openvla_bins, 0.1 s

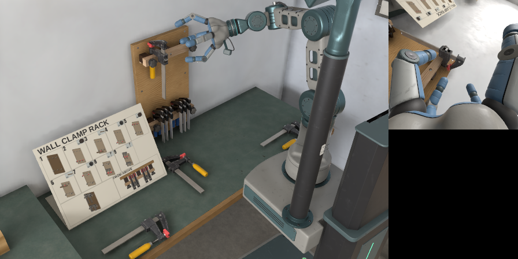R -35 -311 1438, -96 27 5, -27 -92 -30, 106, tips 0 -63 157, 123 0 138, 0 62 157, -32 0 157. Base. Camera 1119, 0 -79 -61

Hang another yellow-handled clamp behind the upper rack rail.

133 131 124 128 131 128 166 128 128 128 128 128 128 128 128 128 70 128 123 128 128 128
